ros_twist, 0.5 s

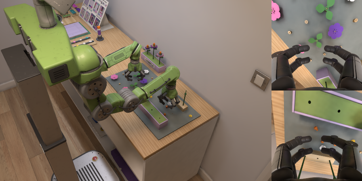R 573 -181 85, -1 0 -100, -24 97 0, 22, tips 18 -19 131, 18 19 131, -18 19 131, -18 -19 131. L 540 130 87, 0 0 -100, 85 -52 0, 34, tips 18 25 130, 18 -25 130, -18 -25 130, -18 25 131. Base. Camera -178 -898 1180, 42 59 -69, 82 -57 0

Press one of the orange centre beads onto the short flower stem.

right_twist: {linear: {x: -0.005, y: -0.009, z: -0.065}, angular: {x: 0.01, y: 0.00, z: 0.05}}
right_gripper: {position: 0.025}
right_thumb: {thumb_x: 0.000, thumb_y: 0.000, thumb_z: 0.000}
right_index: {index_x: 0.000, index_y: 0.004, index_z: 0.000}
right_middle: {middle_x: 0.000, middle_y: 0.002, middle_z: 0.000}
right_ring: {ring_x: 0.000, ring_y: -0.002, ring_z: 0.000}
left_twist: {linear: {x: 0.000, y: -0.001, z: 0.000}, angular: {x: 0.00, y: 0.00, z: 0.00}}
left_gripper: {position: 0.034}
left_thumb: {thumb_x: 0.000, thumb_y: 0.000, thumb_z: 0.000}
left_index: {index_x: 0.000, index_y: 0.000, index_z: 0.000}
left_middle: {middle_x: 0.000, middle_y: 0.000, middle_z: 0.000}
left_ring: {ring_x: 0.000, ring_y: 0.000, ring_z: 0.000}
cmd_vel: {linear: {x: 0.000, y: 0.000}, angular: {z: 0.000}}
